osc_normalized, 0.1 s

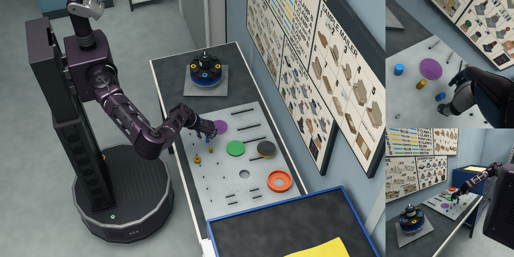R 412 -269 65, 0 0 -100, 99 -14 0, 29, tips 13 11 105, 13 70 105, 6 36 63, -8 34 56, -18 33 50. Base. Camera 129 -1400 1577, 12 61 -78, 96 -28 -7

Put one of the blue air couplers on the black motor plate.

[0.000, -0.002, -0.014, 0.000, 0.000, 0.000, 0.51, 0.003, 0.016, -0.003, 0.003, -0.011, -0.003, 0.000, 0.000, 0.000, 0.000, 0.000, 0.000, 0.000, 0.000, 0.000, 0.000, 0.000, 0.000]
